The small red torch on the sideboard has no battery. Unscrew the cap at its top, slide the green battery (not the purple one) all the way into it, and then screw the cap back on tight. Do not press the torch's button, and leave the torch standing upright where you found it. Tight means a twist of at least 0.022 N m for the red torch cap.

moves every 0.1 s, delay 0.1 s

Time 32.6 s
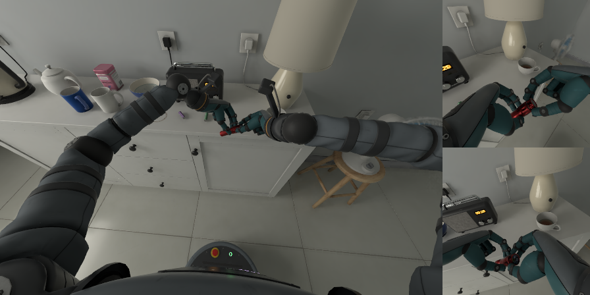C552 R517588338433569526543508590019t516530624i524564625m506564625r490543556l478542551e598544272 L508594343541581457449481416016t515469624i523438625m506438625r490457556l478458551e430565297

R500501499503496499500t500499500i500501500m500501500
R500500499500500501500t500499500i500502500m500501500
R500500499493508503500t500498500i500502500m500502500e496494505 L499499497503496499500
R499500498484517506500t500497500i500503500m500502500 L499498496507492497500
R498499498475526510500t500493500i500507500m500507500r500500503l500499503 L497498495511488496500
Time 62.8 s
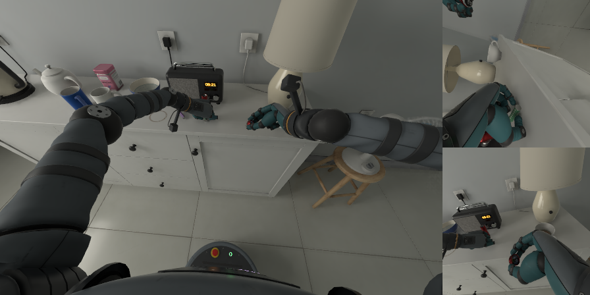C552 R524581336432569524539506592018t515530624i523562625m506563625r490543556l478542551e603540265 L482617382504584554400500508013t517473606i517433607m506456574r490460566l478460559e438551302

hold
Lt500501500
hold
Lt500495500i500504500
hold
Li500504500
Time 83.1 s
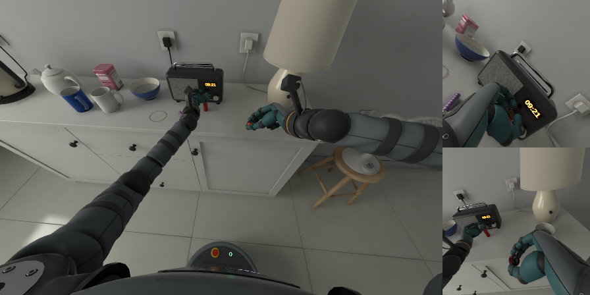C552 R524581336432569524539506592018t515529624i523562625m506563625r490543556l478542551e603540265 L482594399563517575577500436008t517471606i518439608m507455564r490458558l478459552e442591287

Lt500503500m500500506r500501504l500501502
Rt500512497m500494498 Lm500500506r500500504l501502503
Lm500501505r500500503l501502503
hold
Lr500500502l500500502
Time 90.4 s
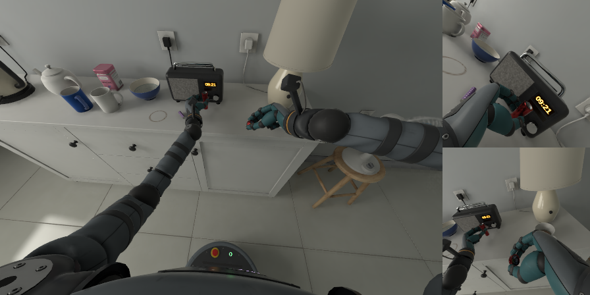C552 R524581336432569524539506592018t514530625i523562625m506563625r490543556l478542551e603540265 L481597394555518581582503443016t515469624i523438625m506438625r490459557l478459551e447598281

L516487467500507519500r500499499e478502492
L523492457500510524500e473501490
L526495452499514527500
L525497454496518526500r500498499
L523497460493521524500
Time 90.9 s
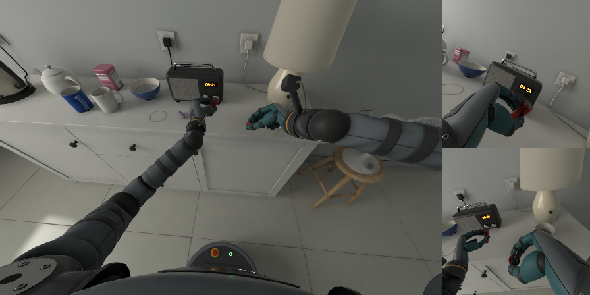C552 R524581337432569524539506592018t514530625i523562625m506563625r490543556l478542551e603540265 L493594371558545568560533427016t515469624i523438625m506438625r490458556l478459551e432598276

L519498467489525521500
L515498473484528519500
L512497479482529516500e475452524
L512497482482529512500
L511497483482528510500e498467519
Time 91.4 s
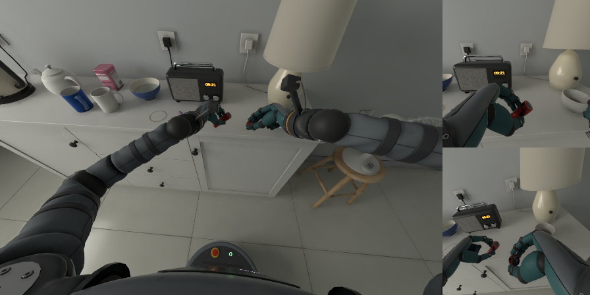C552 R524581337432569524539506592018t514530625i523562625m506563625r490543556l478542551e603540265 L502595356560577519505520402016t515469624i523438625m506438625r490457556l478459551e419578286

L512496483482529509500e510477518
L513496483481529507500e519481520
L513497483481528506500
L512498484484524504500
L509498488489517502500
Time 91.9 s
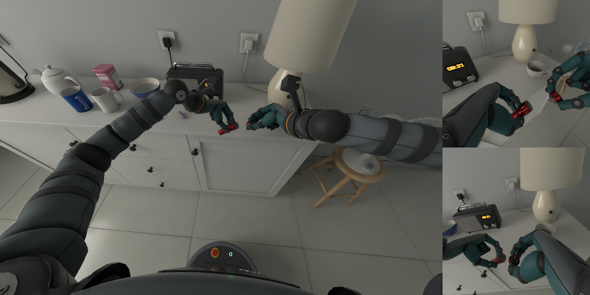C552 R524581336432569524539506592018t514530625i523562625m506563625r490543556l478542551e603540265 L508595345545581463455485412016t515469624i523438625m506438625r490457556l478459551e428568295

L504499492494510501500
L501499496498504500500
hold
hold
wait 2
L499500499
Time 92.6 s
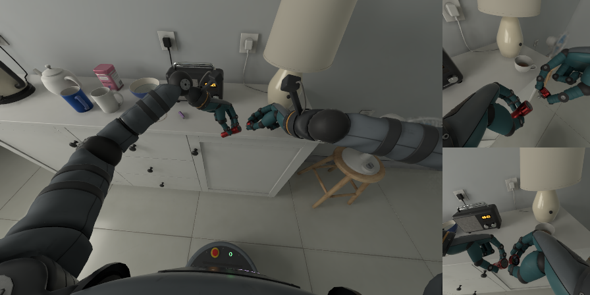C552 R524581336432569524539506592018t514530625i523562625m506563625r490543556l478542551e603540265 L509594343541579455448480417016t515469624i523438625m506438625r490457556l478459551e431568297

L499501499
Rt502513496i500495498
hold
hold
R497502500 L498501500
R494504500 L496502501500499500500
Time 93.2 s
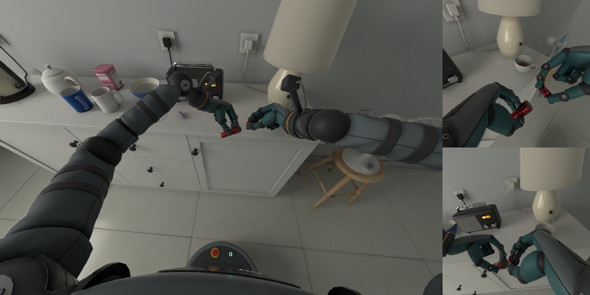C552 R524581337432569524539506592018t515530624i524562625m506563625r490543556l478542551e603540265 L509595343541580455448480417016t515469624i523438625m506438625r490457556l478459551e431568297

R490507501501501500500
R487508502
R488509502
R491508502501500501500
R493506501
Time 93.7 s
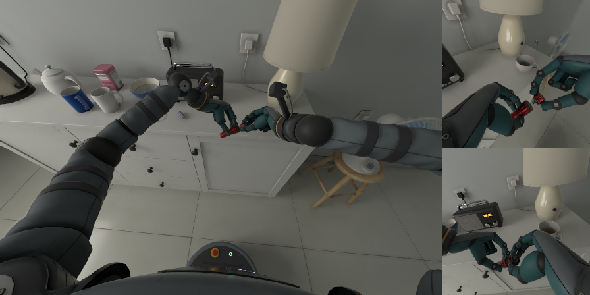C552 R519585338432569525540506592018t515530624i524562625m506563625r490543556l478542551e599543270 L508595343541579455449480417016t515469624i523438625m506438625r490457556l478459551e431568297

R496503501
R498501500
hold
hold
hold
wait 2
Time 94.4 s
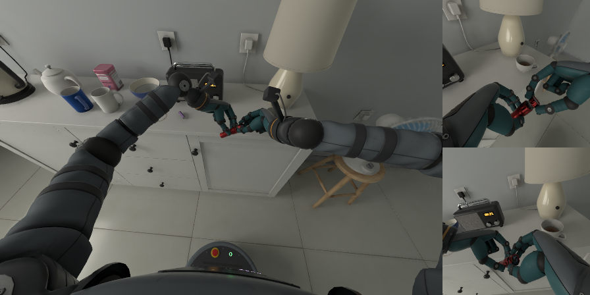C552 R517587339432568525540505592018t515530624i524562625m506563625r490543556l478542551e599544271 L508595343541579455449480417016t515469624i523438625m506438625r490457556l478459551e431568297

L500499498
hold
Rt500512497
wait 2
R499500500499501496500
R499501500498501494500
R498502500499500496500t500512497i499496499
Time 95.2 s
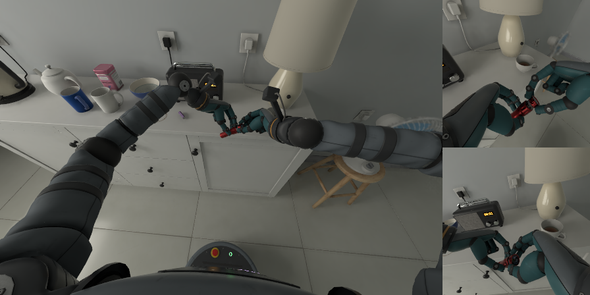C552 R517587339434571525541505591018t515530624i524562625m506563625r490543556l478542551e597542273 L508595343541580455449480417016t515469624i523438625m506438625r490457556l478459551e431568297

R497503500
hold
hold
hold
R498501500t500511497
hold
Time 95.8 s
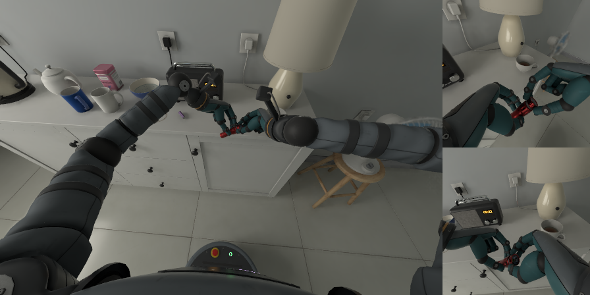C552 R516588339436573525540505591018t515530624i524562625m506563625r490543556l478542551e596543274 L508595343541580455449480417016t515469624i523438625m506438625r490457556l478459551e431568297

R498501500
hold
hold
R499501498491510503500 L500498497504496498500
R499501498481521507500t500509497i499496499m500495497 L499497496509491497500
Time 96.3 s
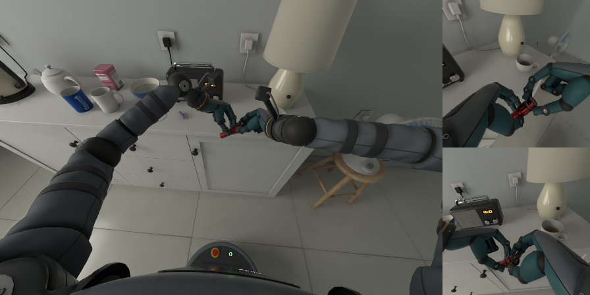C552 R516588339436573525546510588018t515530624i524562625m506563625r490543556l478542551e595542275 L508596343543580458451482415016t515469624i523438625m506438625r490457556l478459551e429569296

R497500498473530511500t500509498m500495498 L498497494513486495500
R497500498467536513500i499497499e475487520 L498497493515484494500
R498500499464538513500t501511497i499496499m500494498 L499497493516483493500
R499500500464539514500 L500498494516483493500t505478493
R499501499463539514500 L500498495517483493500
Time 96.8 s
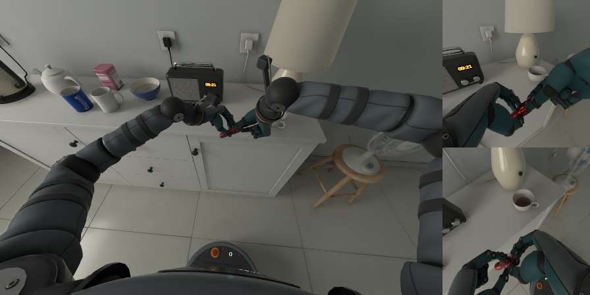C552 R516588340435572524576561522018t514530624i523562625m507563625r490543556l478542551e583537285 L508595342558582496478511403016t515469624i523438625m506438625r490457556l478459551e418575286

R500502499463539514500 L500499495517482493500
R500502499464539514500 L500500494517482493500
R500502498464539514500 L501500494517482493500
R500501498464539514500 L501500494517482493500
R499501498464539515500 L502501495517482493500
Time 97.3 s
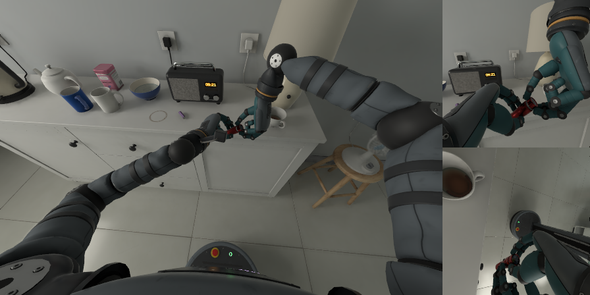C552 R517588340434571524545563437018t515530624i523563625m507563625r490543556l478542551e575540290 L508595341562570537510539409016t515469624i523438625m506438625r490457556l478459551e420589277

R499502498464539515500 L502502495517482493500e526533476
R500502498464539514500 L503502495517482493500
R499501498464539514500 L503502495517482494500
R499501498464540514500 L503502495516482494500
R499501498464540514500 L504503496516482493500e534515485
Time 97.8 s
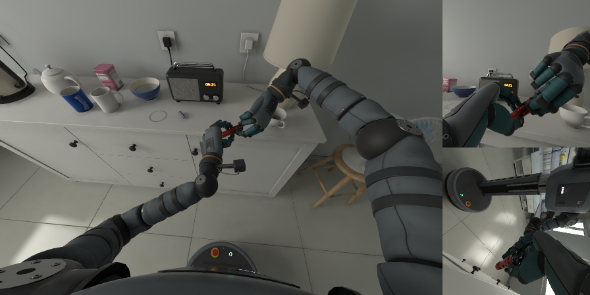C552 R517588339433570526464500407018t515530624i523563625m507563625r490543556l478542551e575552290 L508595341548542577546562437016t515469624i523438625m506438625r490457556l478459551e437609261

R499501498465538514500 L504503497517482494500e534510492
R499501498470533513500 L503502498515485495500e530506497
R498501498477526510500 L502502498511488496500
R499499498487514505500 L501501498506493498500
R501497498495505502500
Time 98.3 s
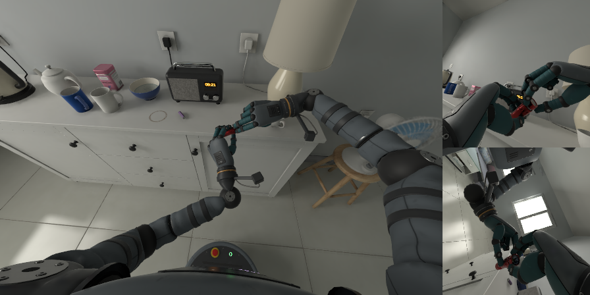C552 R516588339434570527429453448018t515530624i523563625m507563625r490543556l478542551e587560281 L508596341530519593564569465016t515469624i523438625m506438625r490457556l478459551e449612259

hold
hold
hold
hold
R499499498
L498500500
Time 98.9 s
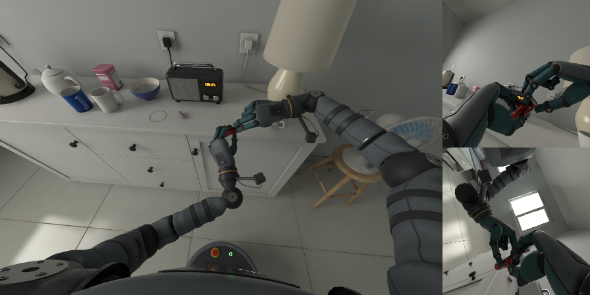C552 R517588339434570527428452450018t515530624i523563625m507564625r490543556l478542551e588560281 L508596341530519594564569466016t516469624i523438625m506439625r490457556l478459551e450612259

R499498498
L498500500
hold
hold
R500500498499501502500t501505499i500498500m500496499 L499500500501498501500
R500501498498502504500t500499500i500499500m500499500 L499500500502497502500
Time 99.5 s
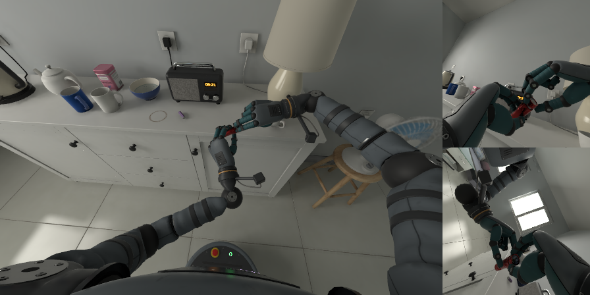C552 R517588339434570527428451450018t515530624i523563625m507564625r490543556l478542551e588561281 L508596341529519594564569466016t516469624i523438625m506439625r490457556l478459551e450612259

R500500498499501503500i500501500m500501500 L499500499501499502500
R500500498503498500500t500499500i500502500m500502500 L499499499499501502500
R500499499511489496500t500499500i500503500m500503500 L498498500495505502500
R499499499520479492500t500498500i500503500m500503500 L498497500491510503500
R498499500529470488500t501493500i500507500m500506500r500500503l501498502 L497496500487514505500
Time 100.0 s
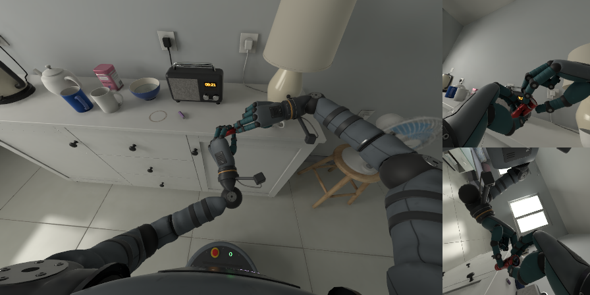C552 R517588339431567527434457438024t514527624i524565625m507567626r490543556l478542551e584560284 L508596341532524592559571461016t516469624i523438625m506439625r490457556l478459551e446611259

R499499500534465485500t501493500r500499504l500499503 L497496500485516507500
R499499499536463484500t501496500r500497504l501498505e471473518 L497495501484517507500e470487514
R499499499536462485500r500498505l500499504 L497495502484518506500t502478492e469482521
R499499499536462485500t500501500r500499505 L497496503484518506500e470478524
R499499499536462484500m499500499r500501503l500500502 L498497503483518507500e472473527
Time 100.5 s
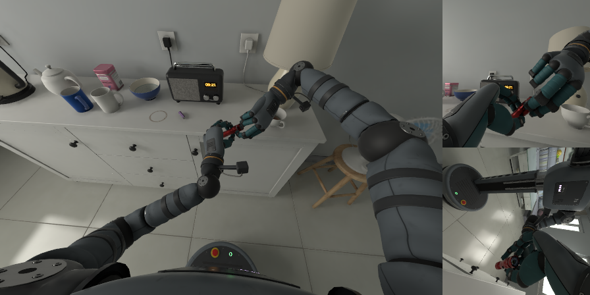C552 R517588339432569525489525404036t515521624i524572625m507572626r490540562l478539557e573547291 L508595341552553567533560427016t516469624i523438625m506439625r490457556l478459551e430604266

R499498499536462484500r500500502 L499497503483518507500
R499499499536462485500r500500502l501500502 L499497503483518507500
R499499498536462485500 L499497503483517507500
R499499498536463485500 L500497503483517507500
R499498498536463485500 L501498504483517507500
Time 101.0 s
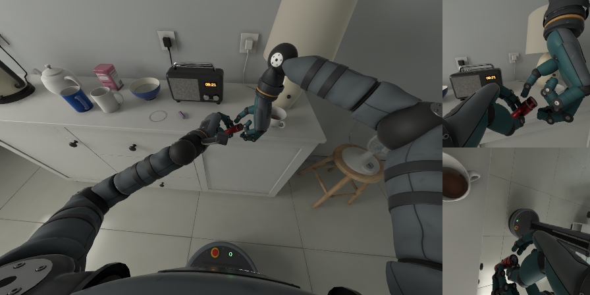C552 R517588339434571525560569460035t515522624i524572625m506572625r490540566l479539559e578539288 L507595342559576527498535406016t516469624i523438626m506439625r490457556l478459551e419585280

R499498497535463485500 L502498504483517506500
R500499497535463485500 L502499503483517506500t501478492
R500500498536462485500 L502499502483518506500
R500500498536462485500 L503499502483518507500
R501500498535464486500t500502500i500498500m500498500e523510482 L503500502484517507500
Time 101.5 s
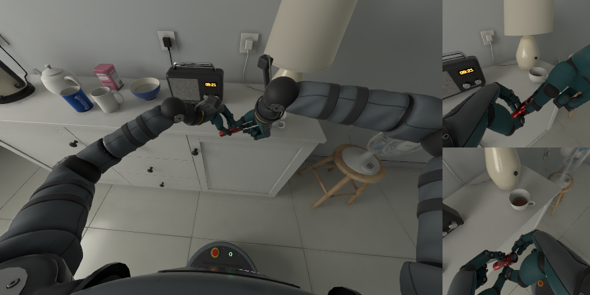C552 R516588339436572527572543555035t515522624i524572625m506572625r490540566l479539559e589539280 L508595343551584482464502407016t515469624i523438626m506439625r490457556l478459551e423571292

R501500499530469488500t500504500m500499500r500500499 L503501502487515505500
R501500500523476491500t500502500m500499500r501500500 L502501501490512504500
R501500500513487495500t500503500i500498500m500499500r500500499 L500500500494506502500
Rt500499500i501500500r500500501
Ri500501500
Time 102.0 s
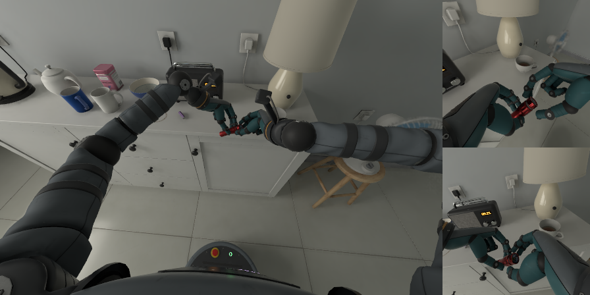C552 R516588339436571529543502590030t516525624i524569625m506570625r490540566l479539559e596543274 L508595344538582457446481418016t515469624i523438626m506439625r490457556l478459551e431567297

Ri500501500
L500500499
R500499500500500500500
Rr500500499
L501499498
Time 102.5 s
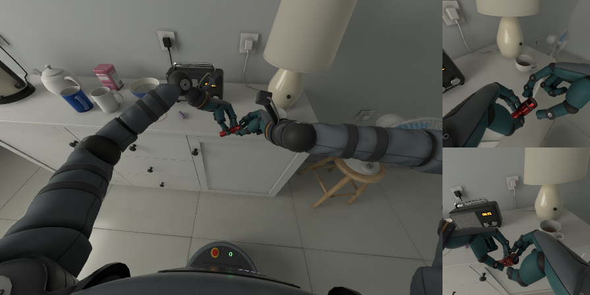C552 R517588339436571529543502590032t515524624i524570625m506570625r490540567l479539559e596543274 L508595344538582457447482417016t515469624i523438626m506439625r490457556l478459551e431567297

hold
hold
hold
R500501499498499503500t500505500i500495500m500496500 L500500498499499499500
R501501499496498505500 L499500497498498497500
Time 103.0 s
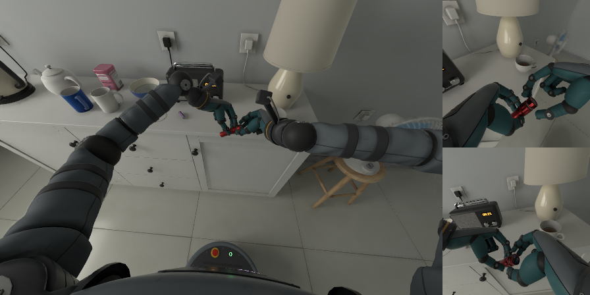C552 R517588339435570528542504591029t515525624i524569625m506569625r490540566l479539559e597543274 L508595343539581457447481417016t515469624i523438626m506439625r490457556l478459551e431567297

R501500499496500504500i500495500m500496500 L499500497498498497500
R500499499497503502500t500504500i500496500m500496500 L499499497500498498500
R499499498492509503500t500503499i500498499m500499500 L499498497504496499500
R498500497484516506500t500507498i499496499m500498499r500500498l500500498 L499498497508493498500
R498499498474526510500t501511497i499495498m500496498r500500497e481486517 L498498495512488496500
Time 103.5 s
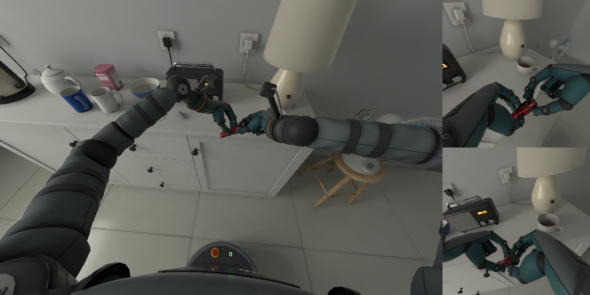C552 R517588338432569526553521582020t515530624i524564625m506565625r490540565l479540559e595541275 L508595343545581464453487413016t515469624i523438625m506439625r490457556l478459551e427569294

R498499499467534512500t501509498r500500497l501500497 L498498494515484494500
R498499499464537513500t501509498i499494499m500495499r500500497 L498499494517483493500
R499499499463537514500r500500497l501501498 L498499494517483494500
R499499500463537514500r500500497l500500498 L499499495517483494500
R500500500463537514500r500500497l500500498 L500500495517483494500
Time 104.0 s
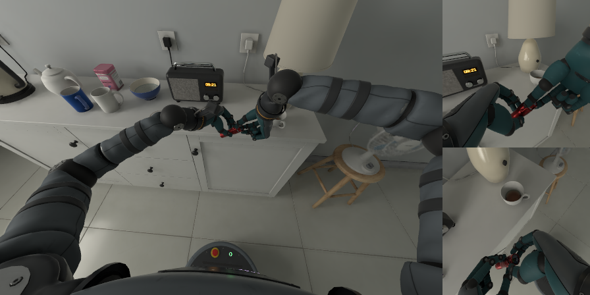C552 R517587339433569526572569502018t515530624i524563626m506564625r490540561l479540555e583537285 L508594342559580506483520404016t515469624i523438625m506439625r490457556l478459551e417578284

R500501499463537515500 L500501495517483493500
R500501499463537515500m500496498r500501498l500501498 L500502495517483493500
R501501500463537514500 L501502494517483494500e517535479
R501501500464537514500 L501503495517482494500e522535478
R501501499464537514500r499501498l500501499 L502503495517482494500e527535475
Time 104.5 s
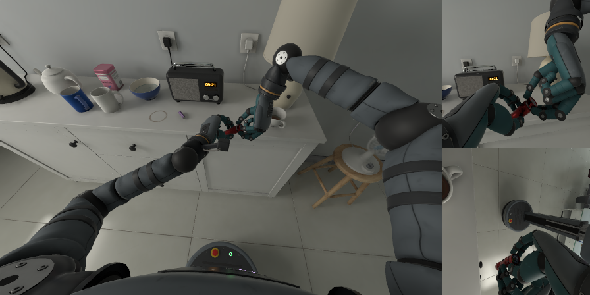C552 R517588339432569525522552418018t515530624i524563626m506564625r491541558l479541552e574543290 L508594341559564550517550415016t515469624i523438626m506439625r490457556l478459551e423596272

R501501499464537514500 L503504495517482494500e531532474
R501500499464538514500 L503504496517482494500e532527476
R501501499464538514500r500502499l500500499 L503504496516482494500e533521480
R500501499464537514500 L503504496516482494500
R500500498464536514500 L503504497517483495500
